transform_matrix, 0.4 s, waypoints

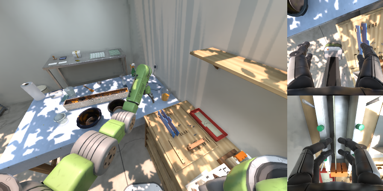R 132 -709 142, 0 0 -100, -35 94 0, 14, tips 19 -15 146, 18 15 147, -18 15 146, -18 -14 146. L 635 -38 293, 0 0 -100, 0 -100 0, 126, tips 18 74 147, 18 -74 147, -18 -74 147, -18 74 147. Base. Camera 116 -9 834, 73 -4 -68, -6 -100 0
right matrix: -0.937 -0.349 -0.004 0.132 -0.349 0.937 0.001 -0.709 0.003 0.002 -1.000 0.142; gripper: 0.014; thumb: 0.019 -0.015 0.146; index: 0.018 0.015 0.147; middle: -0.018 0.015 0.146; ring: -0.018 -0.014 0.146
left matrix: 1.000 0.000 -0.002 0.635 0.000 -1.000 0.002 -0.038 -0.002 -0.002 -1.000 0.293; gripper: 0.126; thumb: 0.018 0.074 0.147; index: 0.018 -0.074 0.147; middle: -0.018 -0.074 0.147; ring: -0.018 0.074 0.147
base: 0.000 0.000 0.000

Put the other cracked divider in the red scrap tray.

right matrix: -0.937 -0.349 -0.004 0.132 -0.349 0.937 0.000 -0.710 0.004 0.002 -1.000 0.136; index: 0.018 0.015 0.146
left matrix: 1.000 0.000 -0.001 0.635 0.000 -1.000 0.001 -0.038 -0.001 -0.001 -1.000 0.293
